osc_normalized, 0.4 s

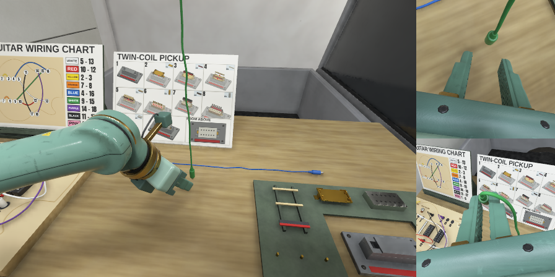R 542 -45 512, 88 16 -44, 18 -98 -1, 10. L 516 -52 77, 29 -49 -82, -86 -52 0, 33. Base. Head -16 35. Camera 191 -24 417, 79 -22 -57, -27 -96 0

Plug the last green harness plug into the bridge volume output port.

[0.000, 0.000, 0.000, 0.000, 0.000, 0.000, 1.00, 0.074, -0.124, 0.026, 0.001, 0.005, -0.002, 0.45, 0.000, 0.000, 0.000, 0.000, 0.000]
